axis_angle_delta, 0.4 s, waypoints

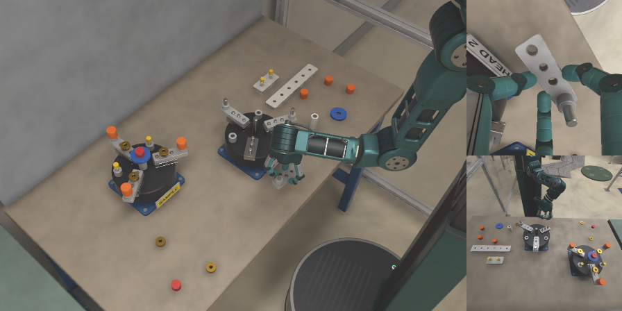R 362 50 89, 0 1 -100, -17 99 1, 29, tips 0 -19 149, 28 16 152, -15 9 150. Camera 120 824 1221, 28 -53 -80, -88 -48 1

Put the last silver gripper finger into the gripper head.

position: 4.4 0.6 6.1; rotation: 0.07 0.06 1.00 25.2; gripper: 1.5; thumb: 0.0 0.4 -0.2; index: -1.7 -1.0 -0.7; middle: 1.1 -0.6 -0.5
